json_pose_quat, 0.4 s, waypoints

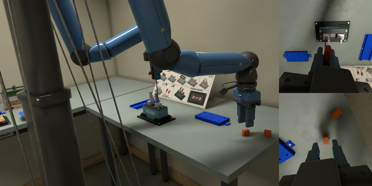R 435 -393 858, 0 0 -100, -54 -84 0, 34. L 395 -10 1011, 0 -1 -100, 37 93 -1, 16. Base. Camera -410 -699 1238, 68 68 -27, 68 -72 -10
{"right": {"position": [0.435, -0.393, 0.858], "rotation": [0.001, -0.959, 0.284, -0.001], "gripper": 0.034}, "left": {"position": [0.395, -0.010, 1.011], "rotation": [0.001, -0.190, -0.982, 0.003], "gripper": 0.016}, "base": [0.000, 0.000, 0.000]}

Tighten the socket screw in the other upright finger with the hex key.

{"right": {"position": [0.435, -0.394, 0.858]}, "left": {"position": [0.394, -0.010, 1.017], "rotation": [0.000, -0.161, -0.987, 0.002], "gripper": 0.009}, "base": [0.000, 0.000, 0.001]}
